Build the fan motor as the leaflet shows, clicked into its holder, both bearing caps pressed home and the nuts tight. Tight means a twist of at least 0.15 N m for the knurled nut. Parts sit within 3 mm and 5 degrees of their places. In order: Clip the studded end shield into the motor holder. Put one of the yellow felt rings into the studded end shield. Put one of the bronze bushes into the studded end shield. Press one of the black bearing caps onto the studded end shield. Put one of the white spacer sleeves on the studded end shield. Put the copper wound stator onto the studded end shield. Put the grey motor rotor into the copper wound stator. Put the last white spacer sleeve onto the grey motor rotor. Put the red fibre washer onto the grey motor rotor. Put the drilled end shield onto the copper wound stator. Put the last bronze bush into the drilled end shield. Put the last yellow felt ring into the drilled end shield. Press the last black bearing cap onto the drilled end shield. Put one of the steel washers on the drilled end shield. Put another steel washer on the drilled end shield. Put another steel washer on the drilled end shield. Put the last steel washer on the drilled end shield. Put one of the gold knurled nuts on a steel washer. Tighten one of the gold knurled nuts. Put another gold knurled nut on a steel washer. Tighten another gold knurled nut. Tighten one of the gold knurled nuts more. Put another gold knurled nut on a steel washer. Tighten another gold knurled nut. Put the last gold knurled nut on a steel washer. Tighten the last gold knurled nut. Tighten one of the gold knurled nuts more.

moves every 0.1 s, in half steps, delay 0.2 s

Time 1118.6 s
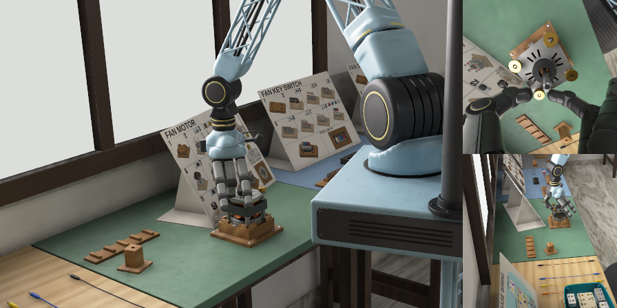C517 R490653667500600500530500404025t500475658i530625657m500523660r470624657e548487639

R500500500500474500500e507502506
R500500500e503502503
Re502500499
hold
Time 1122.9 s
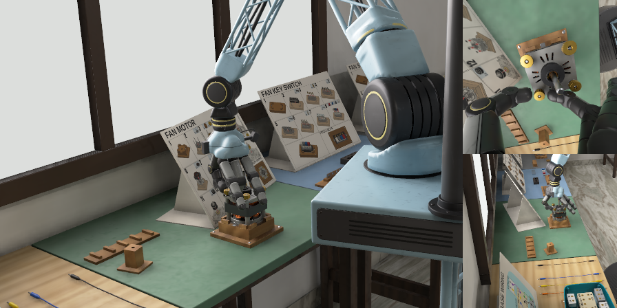C517 R490653667500600500549500413026t500474658i530624657m500523660r470624657e549488641

Rt500502500
Rt500505500m500496500
R500502500t500506500m500495500
Rm500495500
Rt500503500m500495500
Rt500503500m500495500
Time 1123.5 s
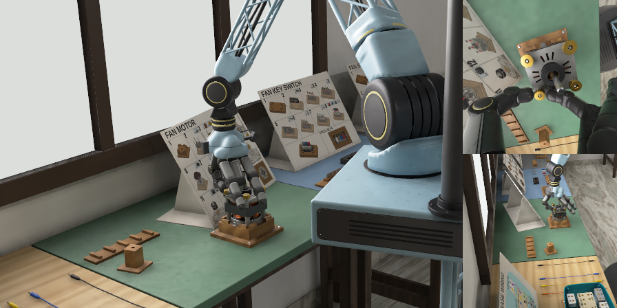C517 R490653667500600500549500413018t500479658i530624657m500520660r470624657e549488641

Rt500504500m500495500
Rm500494499
Rt500505499m500494499
Rt500505499m500494499
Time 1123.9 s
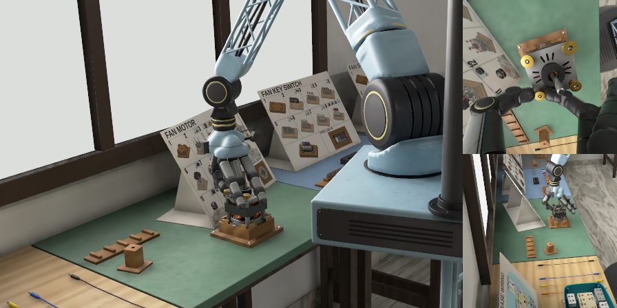C517 R490653668500600500549500413015t500480659i530624657m500518661r470624657e549488641

Rm500494499
R493504494t500505499m500494499
R492506493m500493499
R490506492500530500500t500505499
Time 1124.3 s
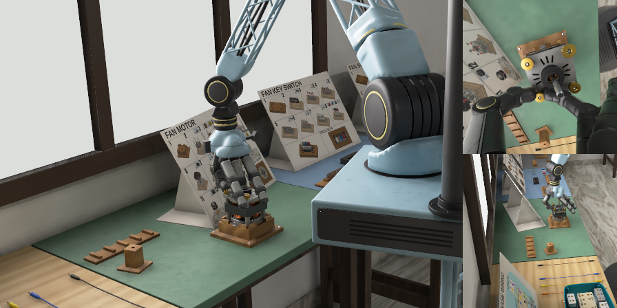C517 R491653668500600500549500413011t500482659i530624657m500516661r470624657e550488641

R490506492500572500500m500493499
R488504492500570500500m500498499
R486504493502536499500t500505499
Rt500502498m500494497
